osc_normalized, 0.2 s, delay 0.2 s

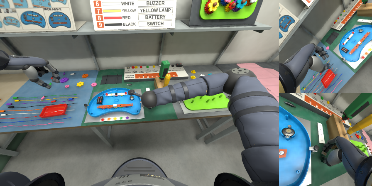R 475 -75 18, 0 0 -100, 90 -44 0, 23, tips 15 28 124, 24 66 125, 7 65 125, -10 40 66, -21 39 60. L 420 361 265, 0 0 -100, -97 24 0, 20, tips 15 -30 125, 24 -64 125, 6 -64 126, -10 -40 66, -22 -39 60. Base. Head 0 49. Camera 128 0 533, 66 0 -75, 0 -100 0

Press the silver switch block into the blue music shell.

[0.000, 0.000, 0.000, 0.000, 0.000, 0.000, 0.85, 0.001, 0.018, 0.000, 0.000, -0.024, 0.000, 0.000, -0.020, 0.000, 0.000, 0.000, 0.000, 0.000, 0.000, 0.000, 0.000, 0.000, 0.000, 0.000, 0.000, 0.000, 0.59, 0.000, 0.000, 0.000, 0.000, 0.000, 0.000, 0.000, 0.000, 0.000, 0.000, 0.000, 0.000, 0.000, 0.000, 0.000, 0.000, 0.000, 0.000, 0.000, 0.000]
